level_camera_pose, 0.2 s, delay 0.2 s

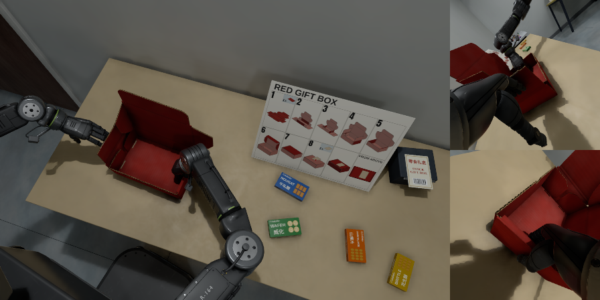R -125 1004 323, 29 95 -10, -89 31 33, 5, tips 14 33 102, 19 50 105, 4 51 105, -11 50 101, -23 49 91. L -431 912 411, 16 99 -4, -96 17 21, 81, tips 13 16 101, 17 -83 106, 3 -83 105, -10 -84 102, -24 -84 88. Base. Camera 1027, 0 92 39, 100 0 0
R469751331529595490411531533005t500500500i500500500m500500500r500500500l500500500 L392728353516599496404517521081t500500500i500500500m500500500r500500500l500500500 B500500500

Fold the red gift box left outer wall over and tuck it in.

R469753331531594489412533533000t504529483i498486495m500492497r500497499 L398726352522597494405523522067t500485504i501505499m500505500r500505500l500504502
